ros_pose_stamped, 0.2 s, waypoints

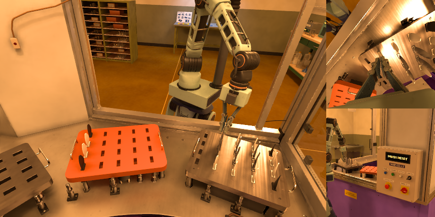R 312 353 164, 12 -1 -99, -1 100 -1, 4. Base. Camera 946 520 637, -66 -52 -54, -63 77 3
pose: {position: {x: 0.3117, y: 0.3529, z: 0.1635}, orientation: {x: -0.003, y: 0.998, z: -0.004, w: 0.061}}
gripper: {position: 0.0044}
base: {forward: 0.0000, left: 0.0000, turn_left: 0.000}

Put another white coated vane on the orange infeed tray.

pose: {position: {x: 0.3166, y: 0.3458, z: 0.2032}, orientation: {x: -0.003, y: 0.998, z: -0.004, w: 0.061}}
gripper: {position: 0.0000}
base: {forward: -0.0001, left: -0.0001, turn_left: 0.000}
